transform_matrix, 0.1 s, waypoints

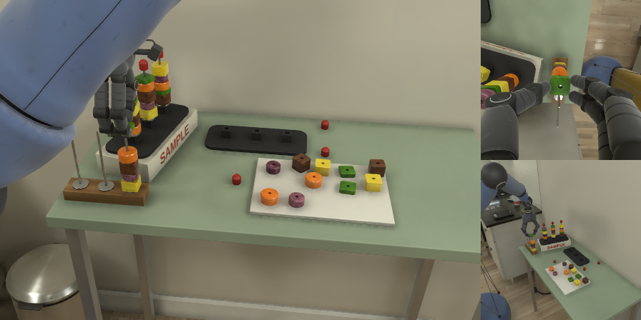R 521 -336 186, -2 1 -100, -100 10 2, 30, tips 0 -28 176, 15 25 178, -15 25 178. Base. Camera -336 -565 674, 83 0 -56, 1 -100 1
matrix: -0.096 -0.995 -0.020 0.521 -0.995 0.096 0.006 -0.336 -0.005 0.020 -1.000 0.186; gripper: 0.030; thumb: 0.000 -0.028 0.176; index: 0.015 0.025 0.178; middle: -0.015 0.025 0.178
base: 0.000 0.000 0.000

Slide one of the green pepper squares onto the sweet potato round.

matrix: -0.097 -0.995 -0.014 0.522 -0.995 0.097 0.008 -0.336 -0.006 0.015 -1.000 0.173; gripper: 0.016; thumb: 0.000 -0.024 0.175; index: 0.015 0.022 0.177; middle: -0.015 0.022 0.177
base: 0.000 0.000 -0.001
